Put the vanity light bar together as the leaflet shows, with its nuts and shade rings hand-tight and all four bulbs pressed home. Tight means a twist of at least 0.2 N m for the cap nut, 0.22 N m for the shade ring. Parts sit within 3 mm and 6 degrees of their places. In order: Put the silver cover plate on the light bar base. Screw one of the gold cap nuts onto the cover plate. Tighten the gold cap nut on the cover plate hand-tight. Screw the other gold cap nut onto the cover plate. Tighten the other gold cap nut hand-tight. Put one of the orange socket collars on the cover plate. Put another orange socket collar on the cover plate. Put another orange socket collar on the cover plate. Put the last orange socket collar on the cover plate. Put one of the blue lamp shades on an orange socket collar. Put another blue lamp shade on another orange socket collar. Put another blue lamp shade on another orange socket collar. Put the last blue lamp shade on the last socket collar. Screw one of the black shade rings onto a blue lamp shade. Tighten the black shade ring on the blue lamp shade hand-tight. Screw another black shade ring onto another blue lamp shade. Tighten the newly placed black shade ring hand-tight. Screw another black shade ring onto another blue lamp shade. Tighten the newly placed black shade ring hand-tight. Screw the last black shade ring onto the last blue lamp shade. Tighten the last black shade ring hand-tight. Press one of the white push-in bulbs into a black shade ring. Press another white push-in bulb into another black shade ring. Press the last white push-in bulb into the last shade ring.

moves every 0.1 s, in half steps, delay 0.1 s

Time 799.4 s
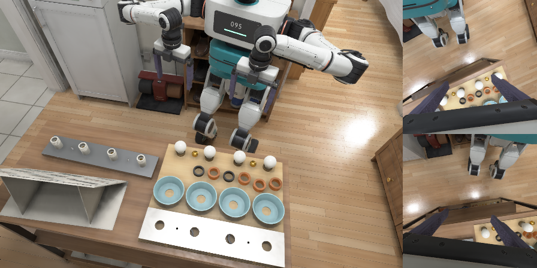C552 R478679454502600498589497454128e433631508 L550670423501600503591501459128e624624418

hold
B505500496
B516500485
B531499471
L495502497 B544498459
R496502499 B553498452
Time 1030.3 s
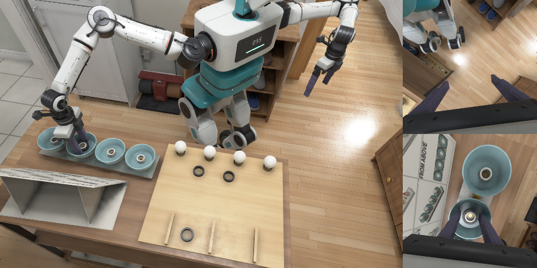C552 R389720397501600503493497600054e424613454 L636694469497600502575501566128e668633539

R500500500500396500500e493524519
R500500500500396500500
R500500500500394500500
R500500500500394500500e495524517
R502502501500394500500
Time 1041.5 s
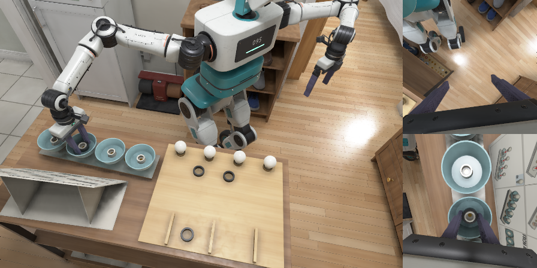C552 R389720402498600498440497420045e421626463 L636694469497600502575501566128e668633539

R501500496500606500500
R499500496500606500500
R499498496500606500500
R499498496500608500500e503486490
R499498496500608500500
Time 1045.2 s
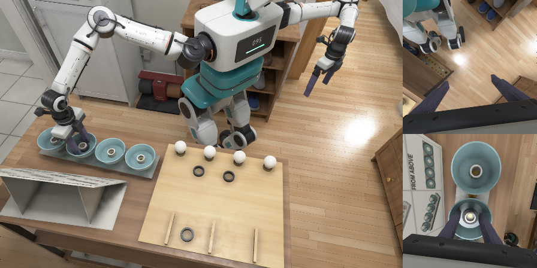C552 R389720397501600503504497600053e423614456 L636695469497600502575501566128e668634539

R500500500500394500500
R500500500500394500500e493526519
R500500500500396500500
R500500500500396500500
R500500500500394500500
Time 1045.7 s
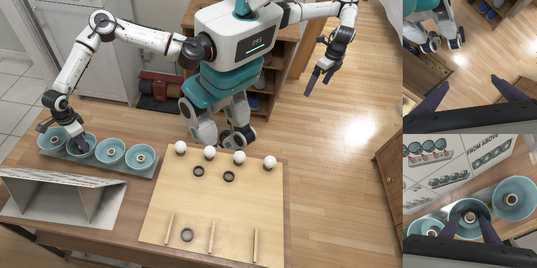C552 R391720398498600502417497556053e422620460 L636694469497600502575501566128e668634539

R500500500500394500500e495522511
R500500500500394500500
R500500500500394500500
R501500498500396500500e497520510
R500500500500396500500
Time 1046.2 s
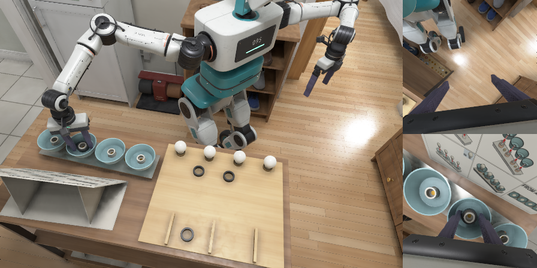C552 R390720400497600499409497458053e421625463 L636695469497600502575501566128e668633539

R500500500502394501500
R502500501502394501500
R502500499500394500500e497518503
R500500500500394500500
R500500500500394500500
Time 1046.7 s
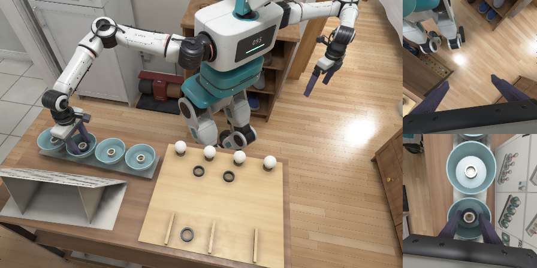C552 R388720401499600497488497401053e420629464 L636695469497600502575501566128e668633539

R499500502500394500500e498516506
R500500500500394500500
R498500499500402500460
R500500500502434501460
R500500500502470501460
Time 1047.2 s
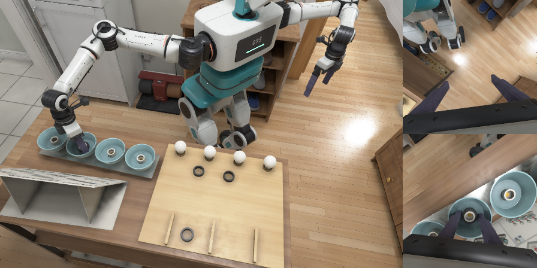C552 R387720400502600497574497433053e420631465 L636695469497600502575501566128e668633539

R500500500500490500500
R500500500500498500460
R500500500500500500490
R500500500498500499490
R500500500500500500490
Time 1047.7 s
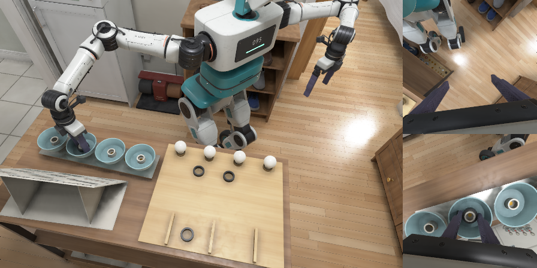C552 R386720400501600498579498439045e420631465 L636695469497600502575501566128e668633539

hold
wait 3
R500500500500546500500e500502500
R500500500500590500500
R500500500500604500500
R500500500498606499500e499492496
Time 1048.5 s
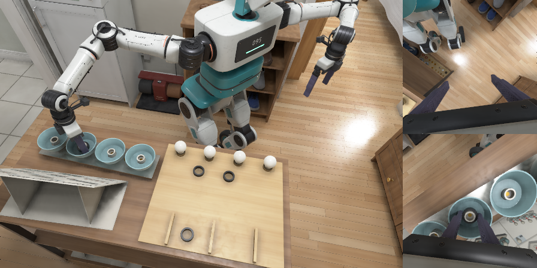C552 R387720401500600498546498411045e420630464 L636694469497600502575501566128e668634539

R501500498498606499500
R501500498500606500500
R501500498500606500500e501490496
R501500496498606499500
R501500496500606500500
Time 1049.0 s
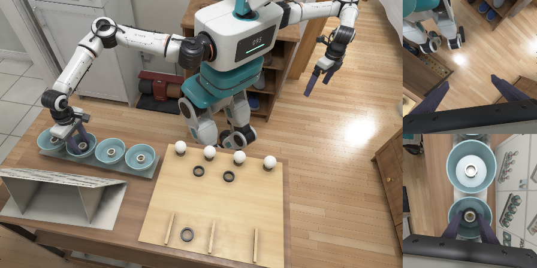C552 R389720402498600498448498415045e421627463 L636694469497600502575501566128e668633539

R501500496500602500500e502490494
R499500496498582499500
R500500494498560499500
R500500494499542502500
R500500494499530502500
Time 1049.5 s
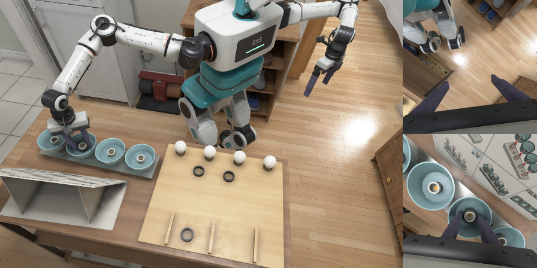C552 R390720401498600500404498471045e421625462 L636695469497600502575501566128e668633539

R499500496498518499500
hold
hold
hold
hold
R499500498498508499514
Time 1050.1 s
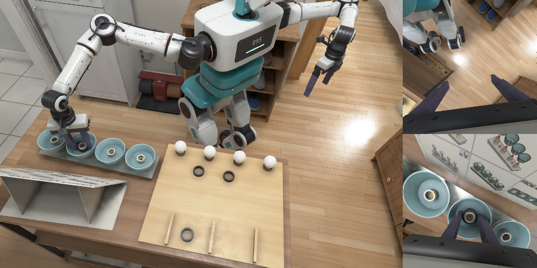C552 R391720400497600501401498484045e421624461 L636695469497600502575501566128e668633539

R499500498498514499509
hold
hold
hold
hold
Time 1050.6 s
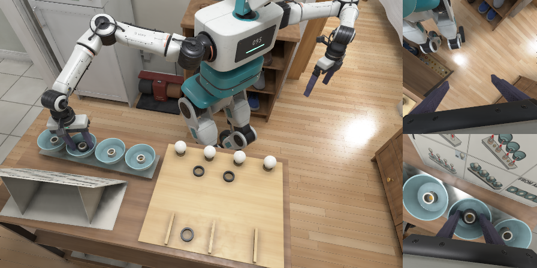C552 R391720400498600500401498490054e421623461 L636695469497600502575501566128e668633539

hold
hold
R502474501
R509448498500498500500
R532432490500492500500e509470513
R556430482500484500500e512466511
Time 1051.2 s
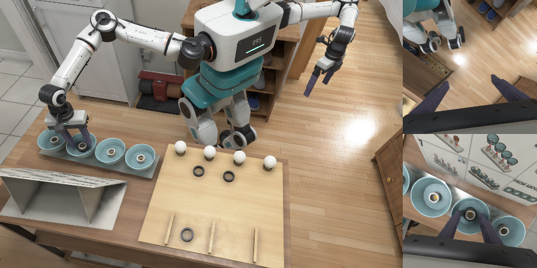C552 R392713399497600500401497489054e422620462 L636694469497600502575501566128e668633539

R574444472502478501500e510470503
R589466461502474501500
R595486454500472500500
R595498452501472498505
R594506450501470498500
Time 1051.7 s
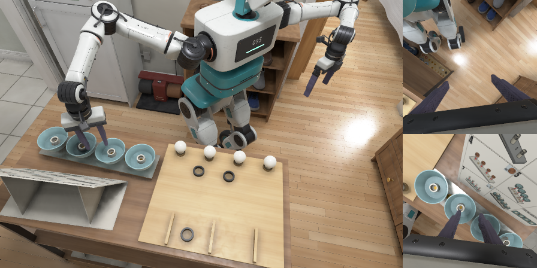C552 R417702389496600500407497464054e424613459 L636695469497600502575501566128e668633539

R592512447499470498503e494510453
R592516447499472498500e494518445
R591516445501472498504
R589514443500472500500
R586514438498472499504
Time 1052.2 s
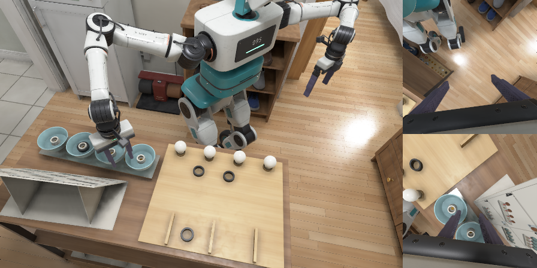C552 R442706374497600499421497439057e423616442 L636695469497600502575501566128e668633539

R584516437499470498500
R583516437500470500500
R581516434500472500500e518548416
R578516429498472499500
R579516426498472499500
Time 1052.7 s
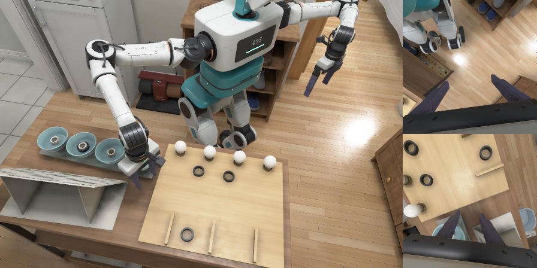C552 R465710356498600498441497420059e428627418 L636694469497600502575501566128e668633539

R581520428500472500504
R579520426498472499500
R576518423498472499500
R574518422498470499500
R572520422498470499504
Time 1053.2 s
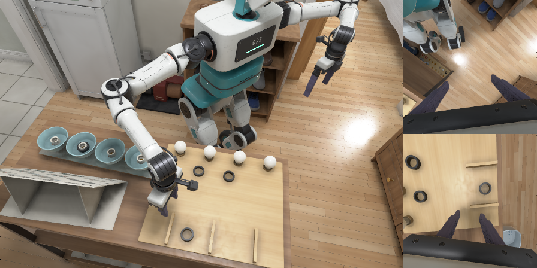C552 R486715335499600499465498406063e445645395 L636694469497600502575501566128e668633539

R565522426498474501497
R554522434498478501500
R532522455498484501500
R515520475
R503510488496498499500
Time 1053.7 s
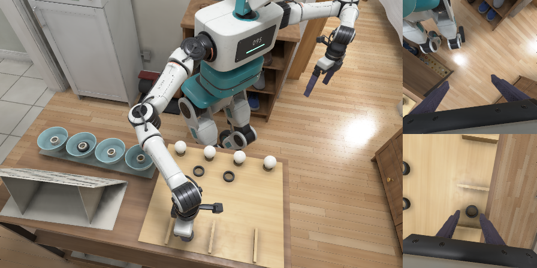C552 R498721321499600499482498402060e462653385 L636695469497600502575501566128e668633539

R499502496498498499500
R498500499
hold
hold
R494518498
R492534500
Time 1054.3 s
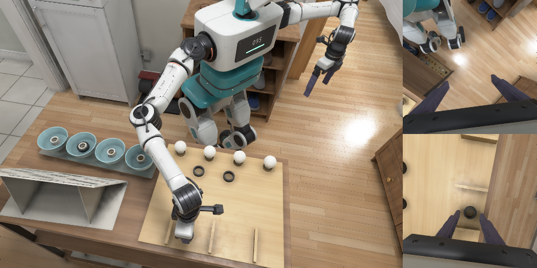C552 R498722320499600497483497401060e463654384 L636695469497600502575501566128e668633539

R494540500
R496538499
R499530498
R501518498500500500460
R500508500500500500460
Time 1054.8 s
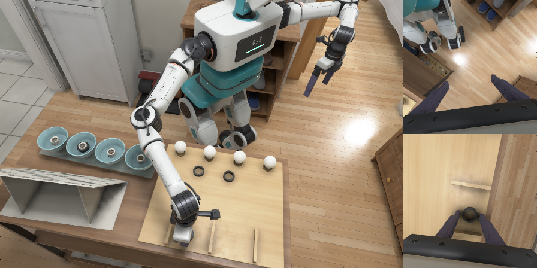C552 R496731320499600498483498402060e463656385 L636695469497600502575501566128e668633539

R500502500500500500460
hold
R500500500498500499460
R500500500498500499490
R498500499500500500490
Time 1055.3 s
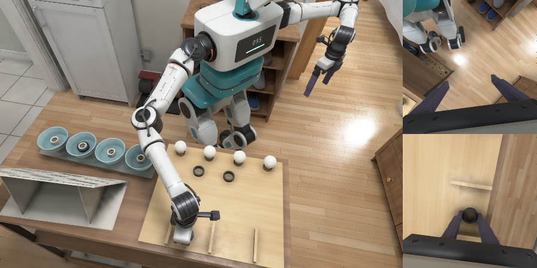C552 R497733320499600497483497402044e463657385 L636695469497600502575501566128e668633539

R500500500502500501490
hold
hold
hold
hold
R494484507498498499500
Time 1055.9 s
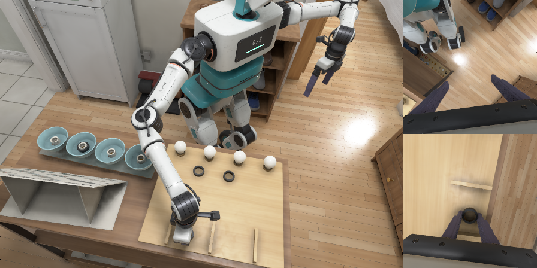C552 R497733320499600498483498401044e464657385 L636695469497600502575501566128e668633539

R487466517498496499500
R473456541500488500500
R459456564502480501500
R447460575502476501500
R444464580502476499500
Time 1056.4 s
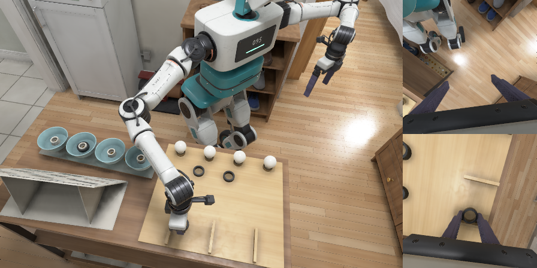C552 R489723330499600496494496400044e447648394 L636695469497600502575501566128e668633539

R444466580504476499500
R442468582504474499500
R440472581502474499500e445432575
R439474583502474501500
R441478584502474501500
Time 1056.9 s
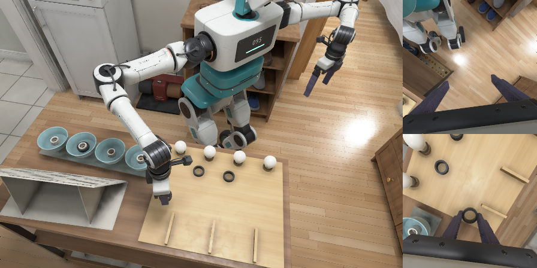C552 R472714352500600496518496402044e430629414 L636694469497600502575501566128e668633539

R441480584502474499500
R441480584502474499500
R441482584502474501500
R443488584502474501500e487470596
R448498580502476501500
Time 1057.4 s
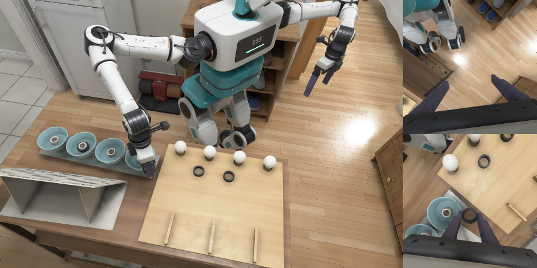C552 R457709373500600496540496409044e425616435 L636695469497600502575501566128e668633539

R460514560502482501500
R473526541502488501500
R487526519502494501500
R496518507
R499510502
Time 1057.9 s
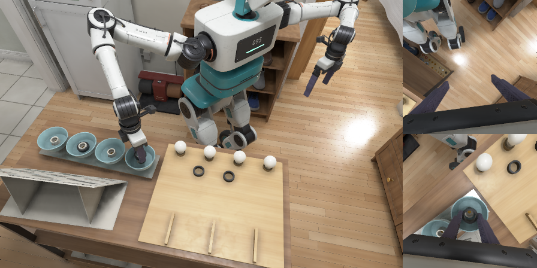C552 R448713387501600497554497416044e424613450 L636694469497600502575501566128e668633539

hold
hold
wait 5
R498502499
R498506499
R500510500
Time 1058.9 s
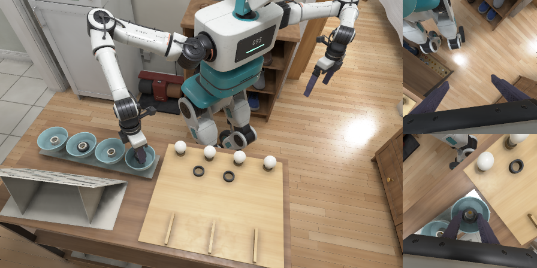C552 R447715387501600497554497416044e424613450 L636695469497600502575501566128e668633539

R499510502
R499510502
R500510500
R500510500
R500500500
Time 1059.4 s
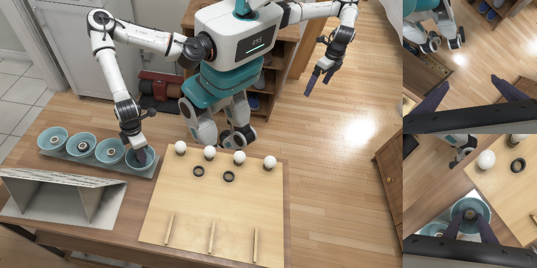C552 R447717388501600497554497416044e424614449 L636695469497600502575501566128e668633539

hold
hold
hold
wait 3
R501502498
R502502499
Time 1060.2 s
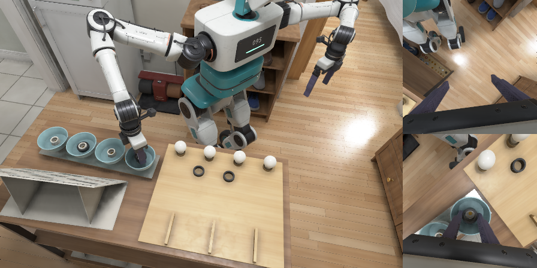C552 R447716387501600497554497416044e424613449 L636695469497600502575501566128e668633539

hold
R502500501
hold
R502500499
hold
hold
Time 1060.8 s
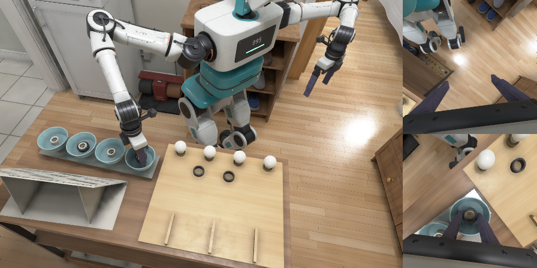C552 R448717387500600497554498416044e424613448 L636694469497600502575501566128e668633539

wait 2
R502502501
R502504501
R502506501
R502506501
R502508501
R500508500
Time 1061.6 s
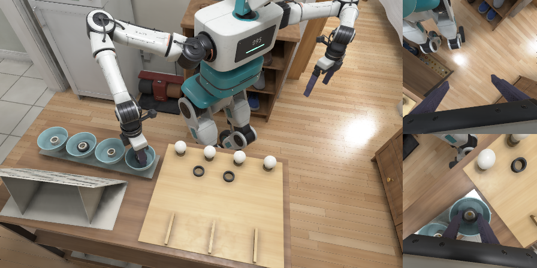C552 R448718387500600497554497416044e424614448 L636694469497600502575501566128e668633539

R500506500
R500506500
hold
hold
hold
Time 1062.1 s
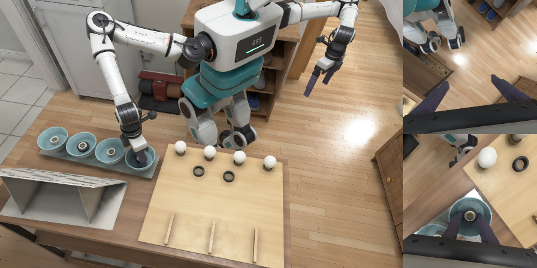C552 R447719387500600498554498416044e424614447 L636694469497600502575501566128e668633539

R504502501500546500500
R504502501500592500500
R504502499499608498500e502494499
R504502499499610498500
R504502499498610499500
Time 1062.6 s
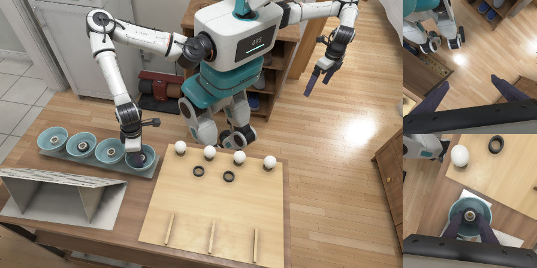C552 R448719388499600498491498400044e424612446 L636694469497600502575501566128e668633539

R505502497498610499500e503492497
R503502497498610499500
R503502497498610499500
R503502495498610499500e505490495
R503502495498610499500
